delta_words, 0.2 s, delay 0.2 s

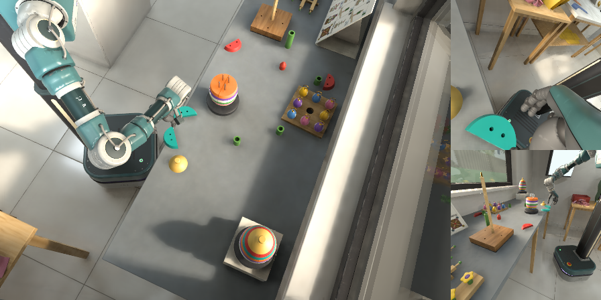R -193 1204 581, 15 99 -1, -96 14 -24, 57, tips 15 11 125, 24 83 125, 7 83 125, -10 40 66, -21 39 60. Base. Camera 2061, 3 93 38, 100 -4 0

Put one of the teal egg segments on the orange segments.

R left 14 away 17 cw 2 tipright 7 close 11t500508500i500492500m500492500r500501499l499500500 B500500500
